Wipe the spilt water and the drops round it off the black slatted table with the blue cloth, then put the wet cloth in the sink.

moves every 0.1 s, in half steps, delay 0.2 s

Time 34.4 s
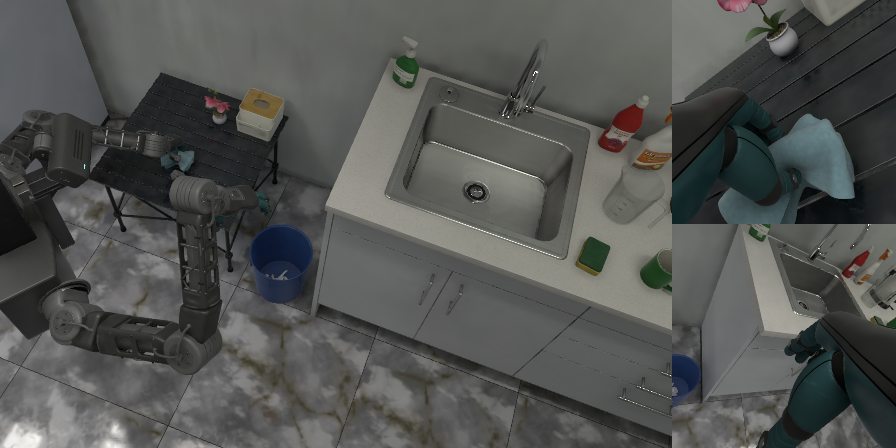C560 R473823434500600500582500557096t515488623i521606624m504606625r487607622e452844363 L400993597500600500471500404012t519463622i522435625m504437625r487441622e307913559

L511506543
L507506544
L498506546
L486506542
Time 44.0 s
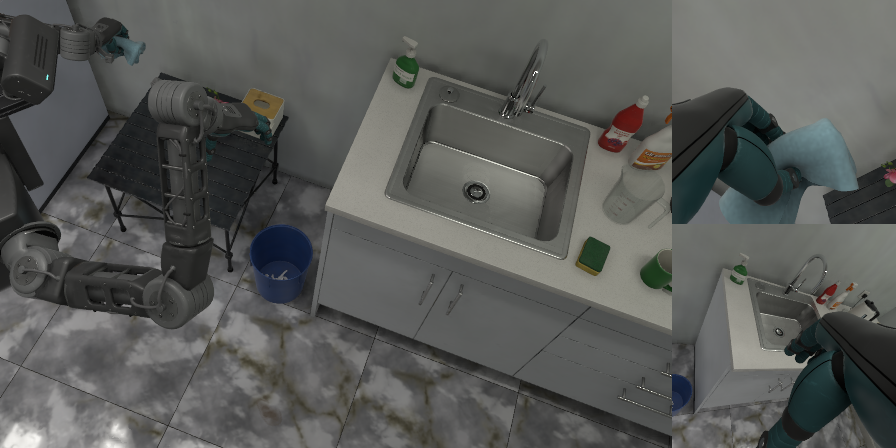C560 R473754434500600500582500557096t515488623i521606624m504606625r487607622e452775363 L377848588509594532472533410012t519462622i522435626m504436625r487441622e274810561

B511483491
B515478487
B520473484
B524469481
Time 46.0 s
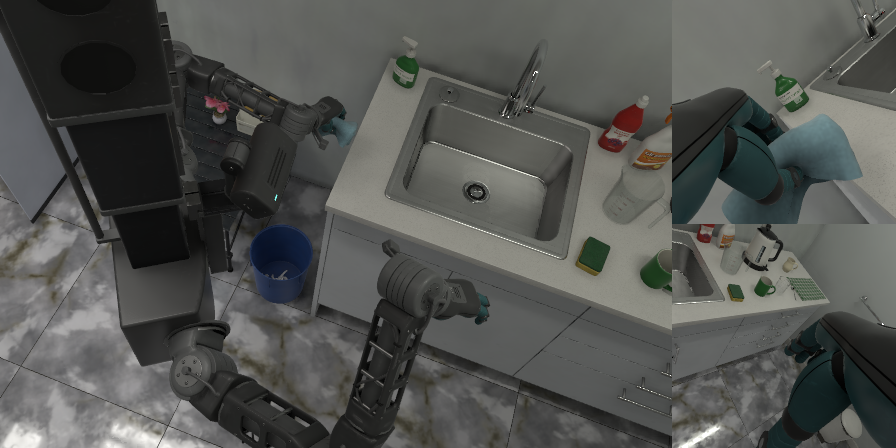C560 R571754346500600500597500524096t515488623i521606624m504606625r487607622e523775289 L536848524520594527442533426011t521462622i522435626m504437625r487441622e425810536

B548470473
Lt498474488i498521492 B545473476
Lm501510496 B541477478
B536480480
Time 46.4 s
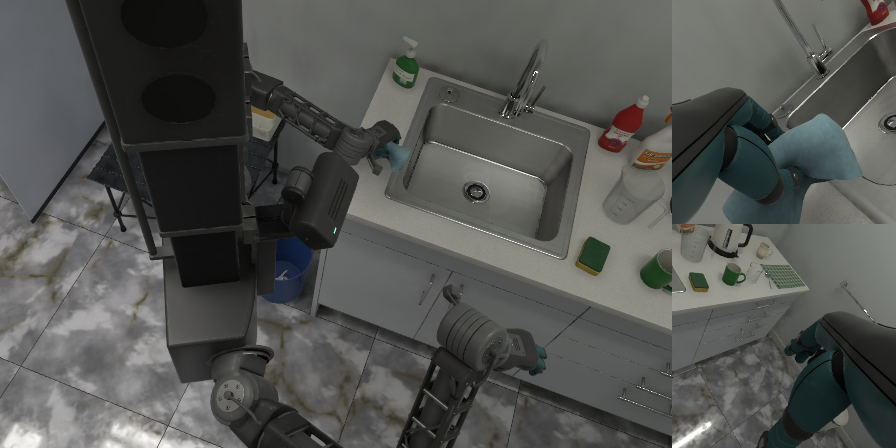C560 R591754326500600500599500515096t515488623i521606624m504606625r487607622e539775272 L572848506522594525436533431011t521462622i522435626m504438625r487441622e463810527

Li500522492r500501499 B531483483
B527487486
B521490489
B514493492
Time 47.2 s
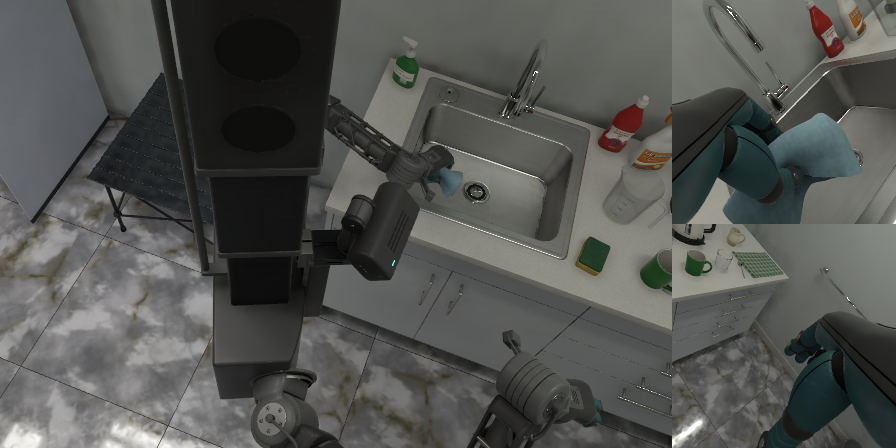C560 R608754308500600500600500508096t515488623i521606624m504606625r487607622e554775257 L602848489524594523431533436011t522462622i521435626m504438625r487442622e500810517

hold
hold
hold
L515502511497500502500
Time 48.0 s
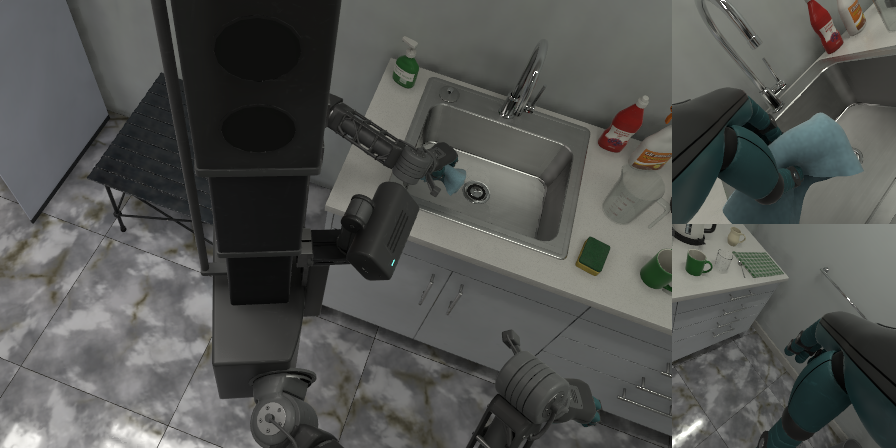C560 R608754309500600500600500508096t515488623i521606624m504606625r487607622e554775257 L607849493521596520430529435011t522462622i521435626m504438625r487442621e501811517

L569544562484502516500t498473488
L561560555484500516500m500510496r500501500
L555570542484500516500
L541582530484500516500t498472487i499522492r500502500
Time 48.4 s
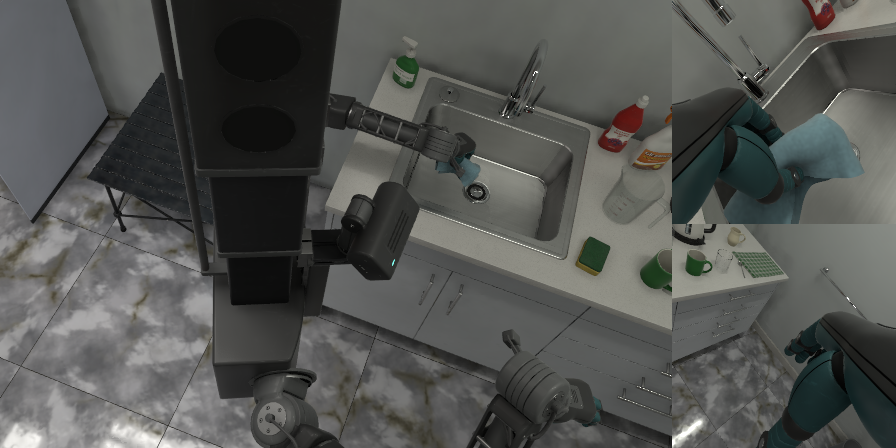C560 R608754309500600500600500508096t515488623i521606624m504606625r487607622e554775257 L621857505508599508427512433011t521463623i521435626m504438625r488442622e510818515

L529590523484500516500m501510496
L522592521486500515500
L518588519488500511500e532524480
L514586512493500507500e524522483
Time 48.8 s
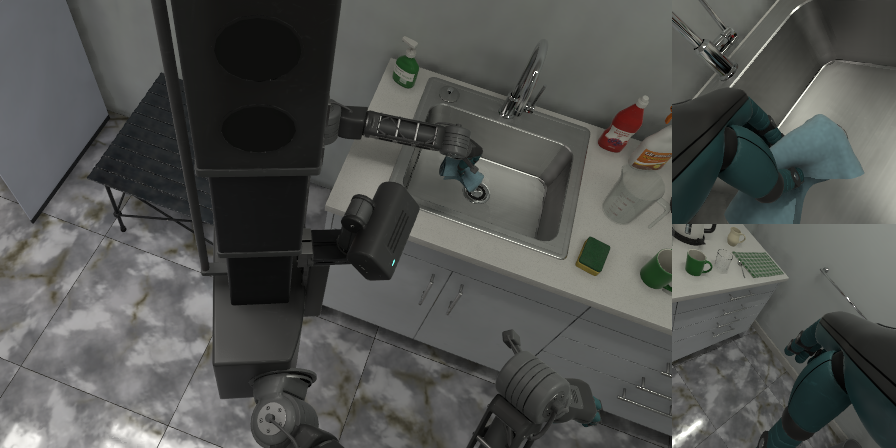C560 R608754309500600500600500508096t515488623i521606624m504606625r487607622e554775257 L629875512496600496427494432011t521463623i520436625m503439625r488444622e520825510

L510582507
L504578502
L500572503
L500566503
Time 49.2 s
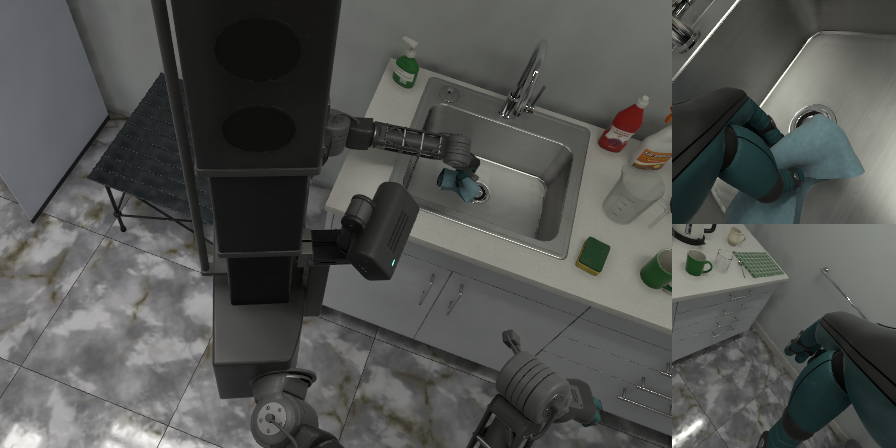C560 R608754309500600500600500508096t515488623i521606624m504606625r487607622e554775257 L631893514491599492427488433011t521463623i519436625m504439625r488444622e526831506

L502560503
L501550502
L498538501
L497520502
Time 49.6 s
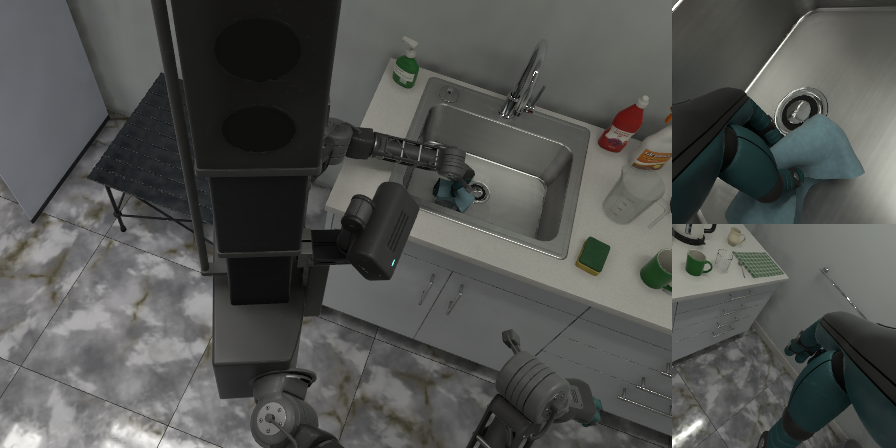C560 R608754309500600500600500508096t515488623i521606624m504606625r487607622e554775257 L632907514491599492427488433011t521463623i519436625m504439625r488444622e528837503

L500506503
hold
L500500500
hold
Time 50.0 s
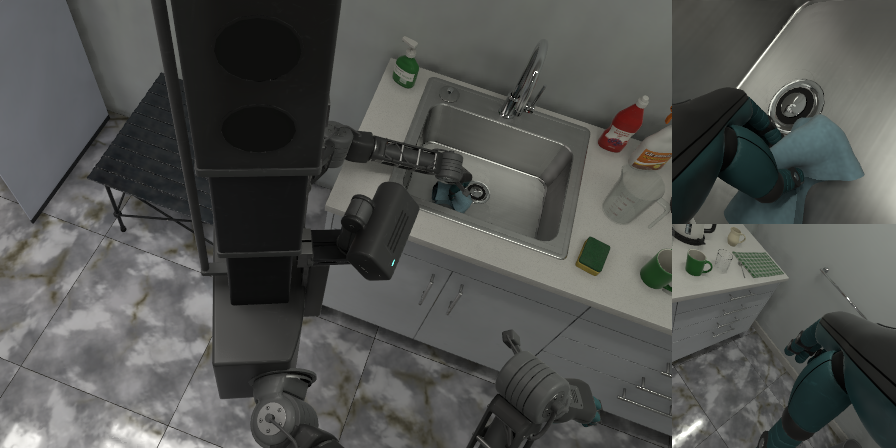C560 R608754309500600500600500508096t515488623i521606624m504606625r487607622e554775257 L631911515491599492427488433011t521463623i519436625m504439625r488444622e528838502

L500498500t497481492i501514495m501504498r500496500
L503496500t495496498i501505498m501499499r500493500
L501492502t494520501i501487500m500484501r500482500
L498486501t493510501i501498500m500495500r500492500
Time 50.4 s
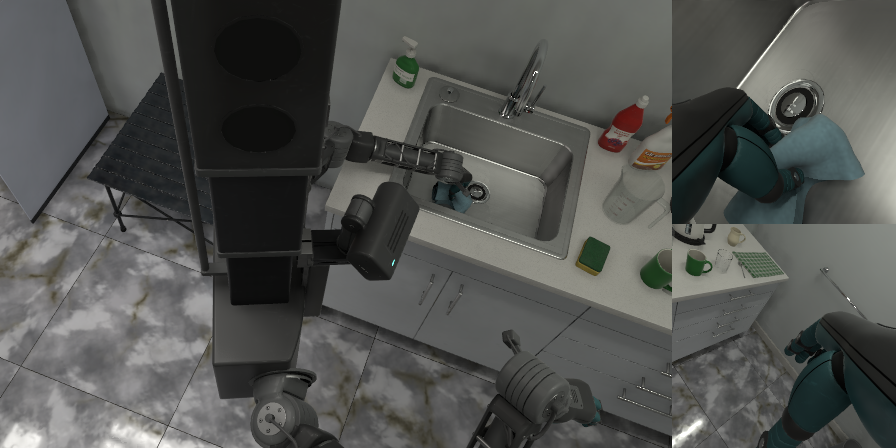C560 R608754309500600500600500508096t515488623i521606624m504606625r487607622e554775257 L631911515491599492427488433012t521464623i520435626m504439625r488442622e528838502

L497476502t493521500i501487500m500484500r500484500
L498462501t496529498i501478499m500480499r500482500
L500438500t498530498i500479500m500480500r500482500
L499414498t501513500i500488500m500488500r500486499
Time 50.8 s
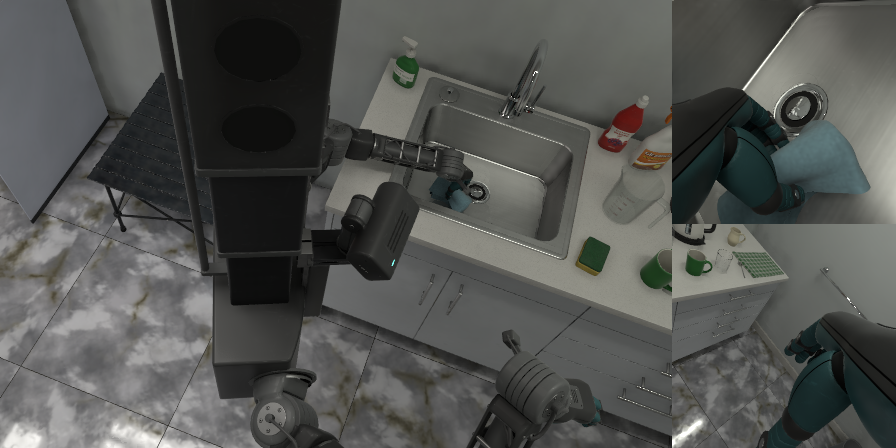C560 R608754309500600500600500508096t515488623i521606624m504606625r487607622e554775257 L631907515491599492427488433042t514482624i521425626m504425625r488426622e528837503

L497406500t502499501e490462520
L494406499
L487406495t501496500r500499500
L476408490
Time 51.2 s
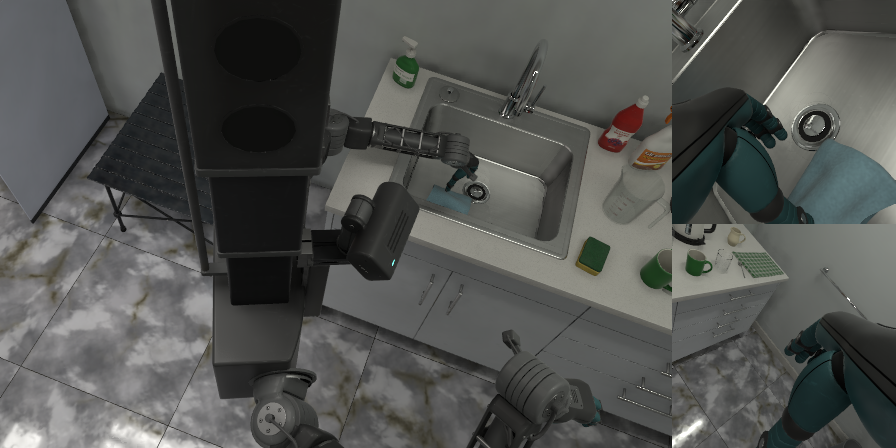C560 R608754309500600500600500508096t515488623i521606624m504606625r487607622e554775257 L631889515491599492427489433078t514501624i521408626m504408625r488408621e525831506

L465414486
L454424481
L442432477
L435440475
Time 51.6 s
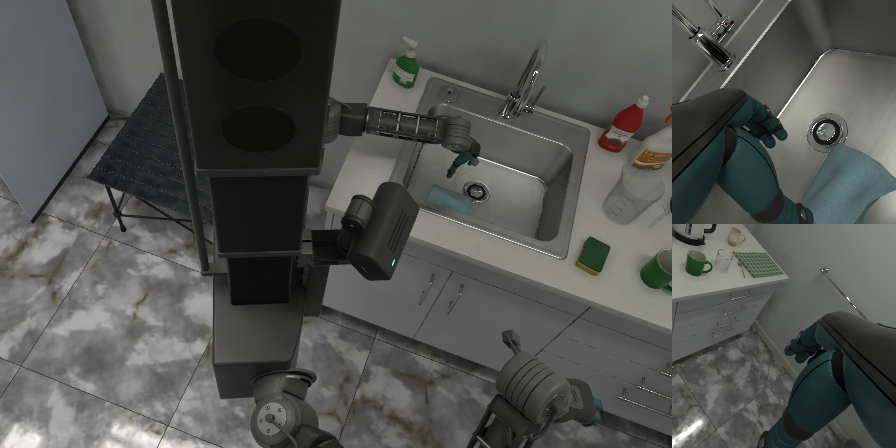C560 R608754309500600500600500508096t515488623i521606624m504606625r487607622e554775257 L625870512492599492427489433075t515498624i521408626m504408625r488408621e521824511

L435450475
L441460476
L454468481
L468476486
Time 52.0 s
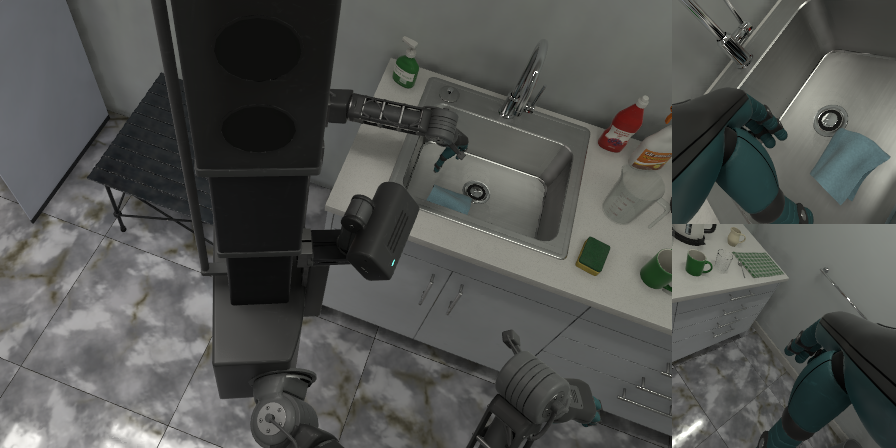C560 R608754309500600500600500508096t515488623i521606624m504606625r487607622e554775257 L611857507492599493427489433075t515498624i521408626m504408625r488408621e509817515

L483488493
hold
hold
hold
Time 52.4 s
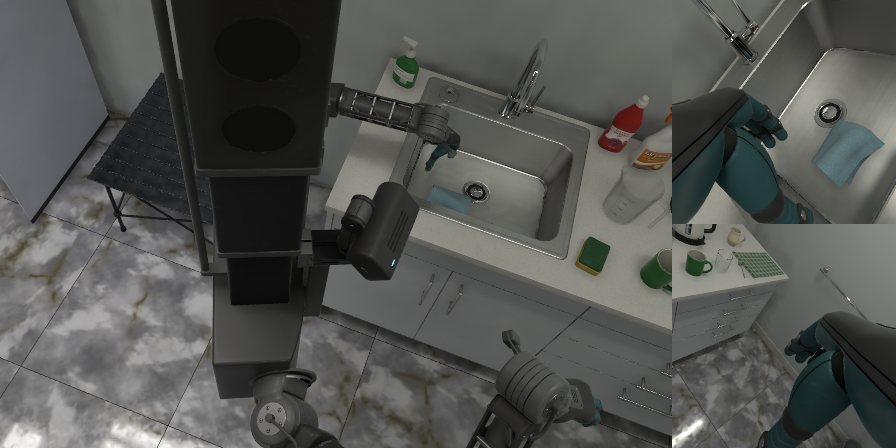C560 R608754309500600500600500508096t515488623i521606624m504606625r487607622e554775257 L605853505491599492427488433075t515498624i521408626m504408625r488408621e503812517

hold
hold
hold
hold
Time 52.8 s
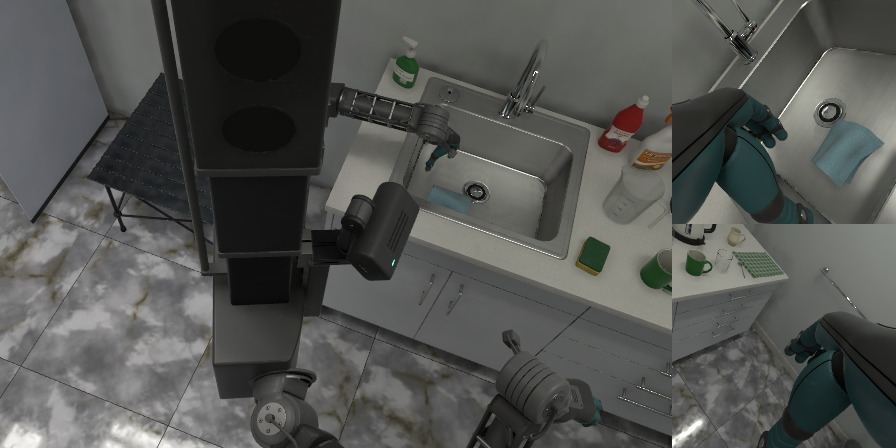C560 R608754309500600500600500508096t515488623i521606624m504606625r487607622e554775257 L605853505491599492427488433075t515498624i521408626m504408625r488408621e503812517

hold
hold
hold
hold
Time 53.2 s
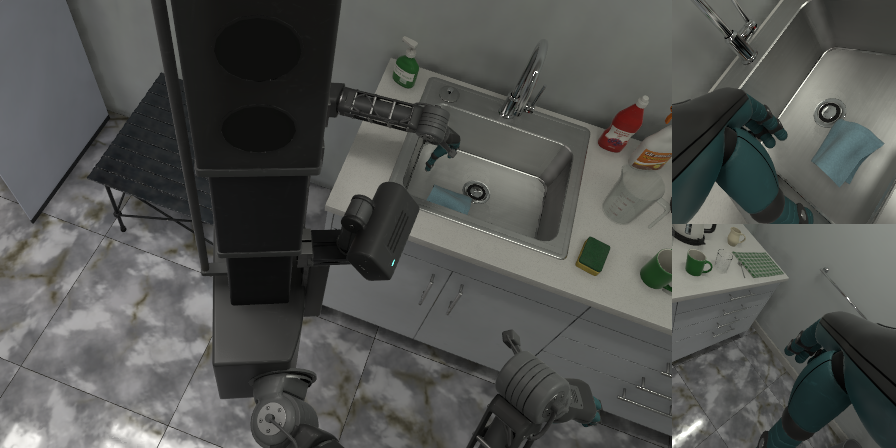C560 R608754309500600500600500508096t515488623i521606624m504606625r487607622e554775257 L605853505491599492427488433075t515498624i521408626m504408625r488408621e503812517

hold
hold
hold
hold
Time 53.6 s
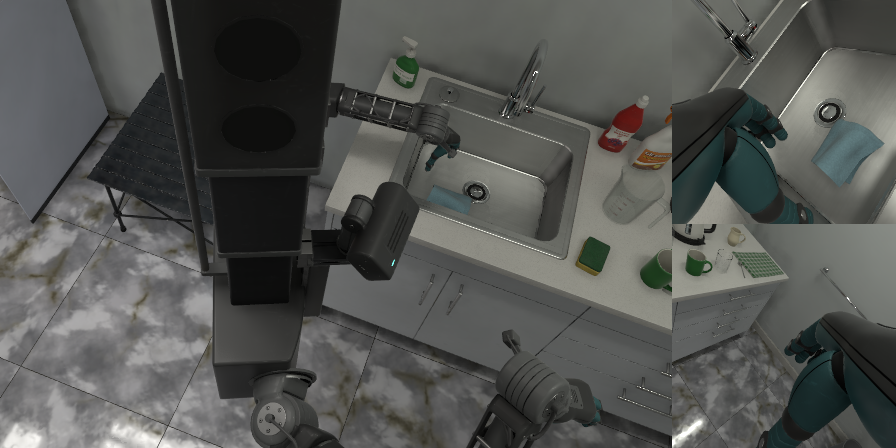C560 R608754309500600500600500508096t515488623i521606624m504606625r487607622e554775257 L605853505491599492427488433075t515498624i521408626m504408625r488408621e503812517

hold
hold
hold
hold
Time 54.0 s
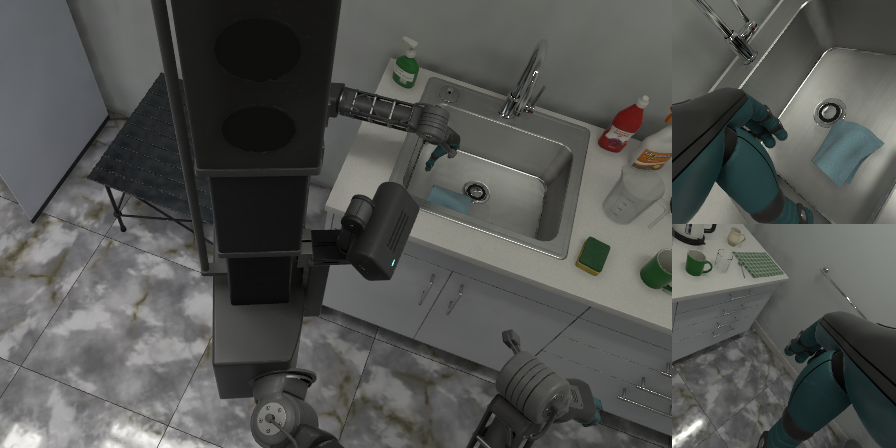C560 R608754309500600500600500508096t515488623i521606624m504606625r487607622e554775257 L605853505491599492427488433075t515498624i521408626m504408625r488408621e503812517

done
